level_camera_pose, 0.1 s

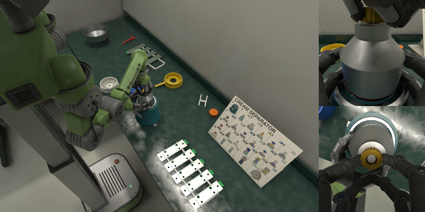R -115 883 845, 0 100 0, 86 0 -51, 23, tips 18 -20 145, 18 19 146, -18 3 146, -18 -5 145. L -110 961 859, 89 10 44, 44 0 -90, 78, tips 18 48 147, 18 -46 147, -18 -46 146, -18 47 147. Base. Camera 1919, -2 77 64, 100 2 0
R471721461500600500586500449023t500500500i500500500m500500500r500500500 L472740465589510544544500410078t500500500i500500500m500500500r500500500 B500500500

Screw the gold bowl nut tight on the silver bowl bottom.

R470721462500600500576500435008t500524489i500463480m500464473r500535475 L473740465589510544544500410063t500483499i500528496m500529495r500471496
